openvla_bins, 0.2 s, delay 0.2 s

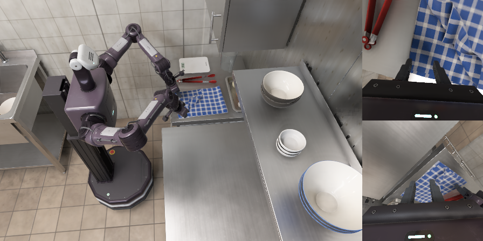R 9 -38 1459, 27 27 92, -79 -49 37, 31. L -15 -186 1699, 37 45 81, 30 77 -56, 47. Camera 2172, -2 -59 -81

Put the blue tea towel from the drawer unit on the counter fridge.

128 128 128 128 128 128 71 128 128 128 128 128 128 110
